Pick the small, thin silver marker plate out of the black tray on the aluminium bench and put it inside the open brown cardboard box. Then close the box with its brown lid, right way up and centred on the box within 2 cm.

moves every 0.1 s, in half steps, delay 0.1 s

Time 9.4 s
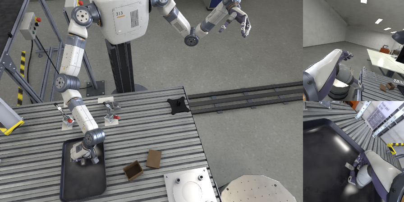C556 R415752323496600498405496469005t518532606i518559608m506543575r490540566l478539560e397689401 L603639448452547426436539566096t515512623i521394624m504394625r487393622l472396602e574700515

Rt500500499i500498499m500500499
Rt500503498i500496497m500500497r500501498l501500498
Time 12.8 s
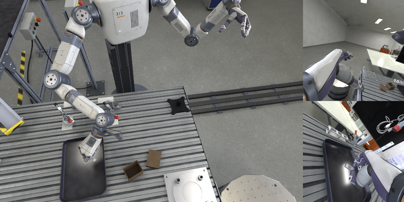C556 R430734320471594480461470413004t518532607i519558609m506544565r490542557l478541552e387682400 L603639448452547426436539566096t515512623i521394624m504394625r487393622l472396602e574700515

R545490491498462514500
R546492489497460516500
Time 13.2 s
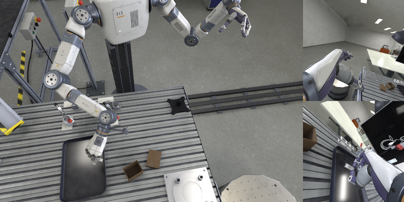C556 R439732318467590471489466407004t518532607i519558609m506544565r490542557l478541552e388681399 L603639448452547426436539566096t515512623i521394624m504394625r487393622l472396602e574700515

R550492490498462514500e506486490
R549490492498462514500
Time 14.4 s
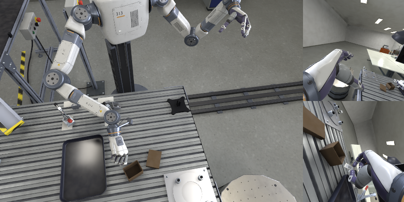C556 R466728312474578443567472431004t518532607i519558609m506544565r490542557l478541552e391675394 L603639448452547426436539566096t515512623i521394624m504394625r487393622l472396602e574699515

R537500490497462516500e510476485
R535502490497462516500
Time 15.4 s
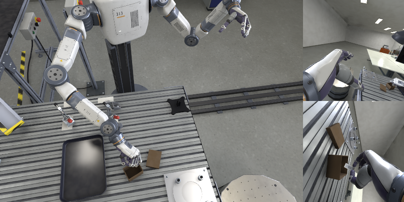C556 R481730308496571430599495489004t518532607i519558609m506544565r490542557l478541552e399661387 L603639448452547426436539566096t515512623i521394624m504394625r487393622l472396602e574700515

R508514497501478508500
R504510498500488506500
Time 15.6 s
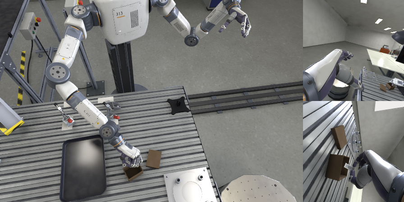C556 R482731307500571430600499499004t518532607i519558609m506544565r490542557l478541552e403656385 L603639448452547426436539566096t515512623i521394624m504394625r487393622l472396602e574700515

hold
R500502500
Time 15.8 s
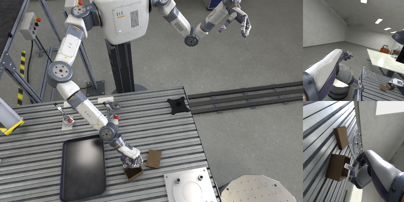C556 R483732307501571430600500502004t518532607i519558609m506544565r490542557l478541552e406653384 L603640448452547426436539566096t515512623i521394624m504394625r487393622l472396602e574700515

hold
hold
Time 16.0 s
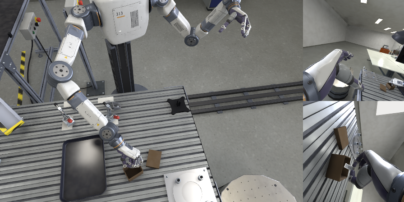C556 R483732307501571430600500502004t518532607i519558609m506544565r490542557l478541552e406652384 L603639448452547426436539566096t515512623i521394624m504394625r487393622l472396602e574700515

R498514490500498500500
R496524480500496500500
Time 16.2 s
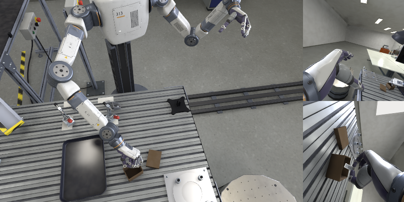C556 R483732307501571430600500502004t518532607i519558609m506544565r490542557l478541552e406652384 L603639448452547426436539566096t515512623i521394624m504394625r487393622l472396602e574700515

R497530479
R500526487
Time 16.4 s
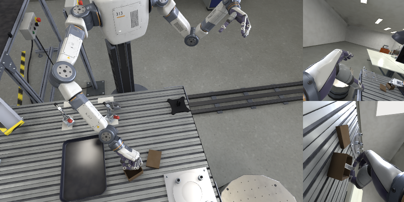C556 R482735304502571430600500504004t518532607i519558609m506544565r490542557l478541552e409653383 L603639448452547426436539566096t515512623i521394624m504394625r487393622l472396602e574700515

R501522496500498500500
R500518497
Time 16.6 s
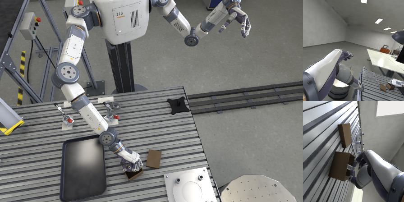C556 R482738303502571430600500504004t518532607i519558609m506544565r490542557l478541552e412654383 L603640448452547426436539566096t515512623i521394624m504394625r487393622l472396602e574700515

R501510498
hold
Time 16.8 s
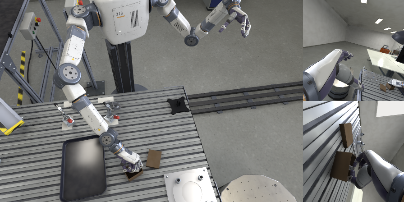C556 R482739303503571430600500505004t518532607i519558609m506544565r490542557l478541552e413655384 L603639448452547426436539566096t515512623i521394624m504394625r487393622l472396602e574700515

hold
hold
Rt500502499i500497499
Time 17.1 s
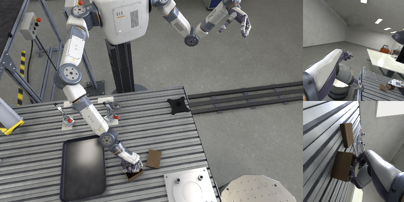C556 R482739303503571430600500505004t518532607i519558609m506544565r490542557l478541552e413656384 L603639448452547426436539566096t515512623i521394624m504394625r487393622l472396602e574700515

Rt499500500i500499500
Rt500498500i500502500
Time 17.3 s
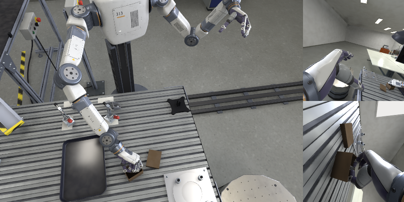C556 R482739303503571430600500505004t518532607i519558609m506544565r490542557l478541552e413656384 L603639448452547426436539566096t515512623i521394624m504394625r487393622l472396602e574700515

Rt500495501i500505499
Rt500494500i499508499m500500502r500500502l500500502
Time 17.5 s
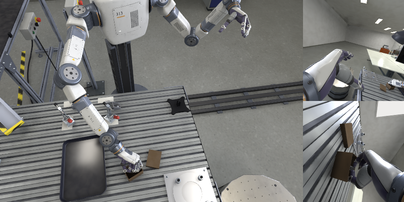C556 R482739303503571430600500505005t517532607i519559609m506544565r490542557l478541552e413656384 L603639448452547426436539566096t515512623i521394624m504394625r487393622l472396602e574700515

Rt500498499m500499505r500500503l500500503
Ri499502500m500499507r500499504l500500503
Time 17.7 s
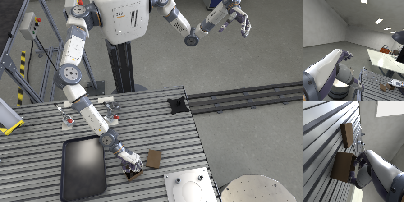C556 R482739303503571430600500505011t517528608i518563608m506544565r490542558l478541553e413656384 L603639448452547426436539566096t515512623i521394624m504394625r487393622l472396602e574700515

Rm500500506r500500504l501498504
R500488500m500500504r500500502
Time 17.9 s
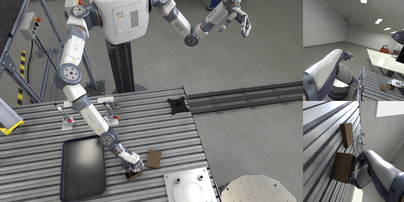C556 R482739303503571430600500505012t517528607i517566608m506543570r490542561l478541555e413655384 L603639448452547426436539566096t515512623i521394624m504394625r487393622l472396602e574700515

R502468501r500500502l501499503
R500452503r500500502l500500502
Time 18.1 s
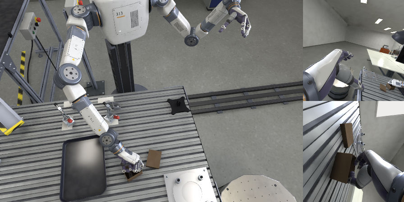C556 R482739303503571430600500505012t517528606i517566608m506543573r490542563l479539558e413655384 L603639448452547426436539566096t515512623i521394624m504394625r487393622l472396602e574700515

R499448502
R497462500r500499501
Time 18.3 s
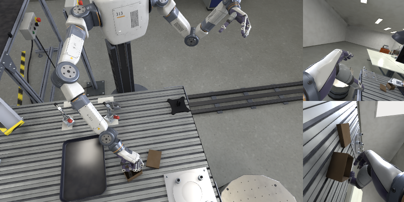C556 R482734303503571430600500505011t517528606i517566608m506543574r490541564l479539559e411651383 L603639448452547426436539566096t515512623i521394624m504394625r487393622l472396602e574700515

R498480499r500499501
hold
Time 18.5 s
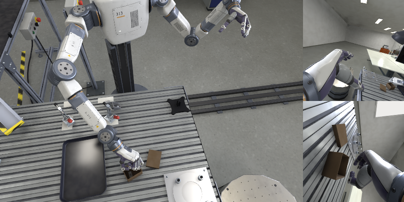C556 R482730303503571430600500505011t517528606i517566608m506543574r490541565l479539559e410648383 L603639448452547426436539566096t515512623i521394624m504394625r487393622l472396602e574700515

hold
hold
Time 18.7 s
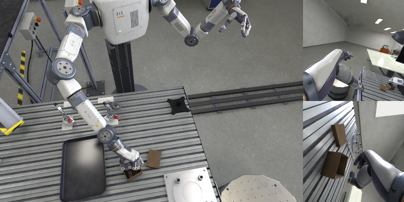C556 R482729303503571430600500505011t517528606i517566608m506543574r490541565l479539559e410647383 L603639448452547426436539566096t515512623i521394624m504394625r487393622l472396602e574700515

R518490513503508500500t499494500i499506500
R536480528506514500500t498485505i498517506
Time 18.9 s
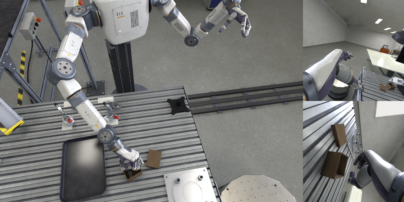C556 R482729303503571430600500505011t517528606i517566608m506543574r490541565l479539559e410647383 L603639448452547426436539566096t515512623i521394624m504394625r487393622l472396602e574700515

R560480546507516498500t498483513i497524516
R574488555507514498500t499477516i499522515
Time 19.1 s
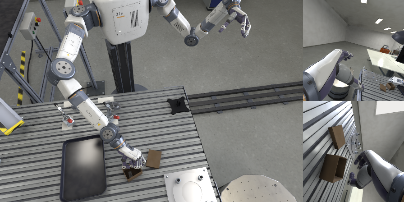C556 R485728306500572431600500500022t516521608i516573610m506543574r490541566l479539560e410647383 L603639448452547426436539566096t515512623i521394624m504394625r487393622l472396602e574700515

R587500561507514498500t501480511
R593508558506514500500t501488504i501506502e553532503
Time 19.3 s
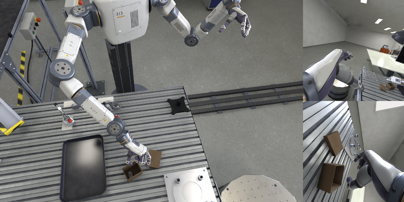C556 R492727311497574433600500495045t516508620i514592624m506543574r490541566l479539560e410650383 L603639448452547426436539566096t515512623i521394624m504394625r487393622l472396602e574700515

R584528553506514500500t499496501i500504501
R570544544506514500500t499498500i500503500
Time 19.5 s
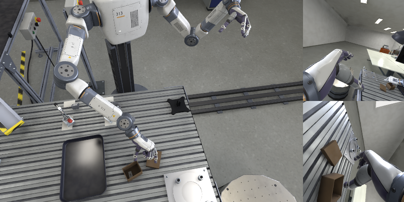C556 R500727317494576435600499490058t516496624i515596625m506543574r490541566l479539560e414653383 L603639448452547426436539566096t515512623i521394624m504394625r487393622l472396602e574700515

R543556529506512500500
R522548514503508500500
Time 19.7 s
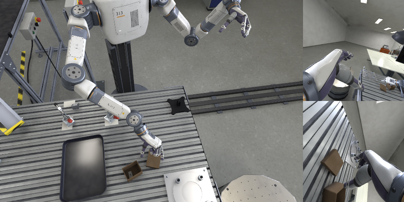C556 R508731322491577437599500486061t515495624i515600626m506543574r490541566l479539560e420658384 L603640448452547426436539566096t515512623i521394624m504394625r487393622l472396602e574699515

R507530504
hold
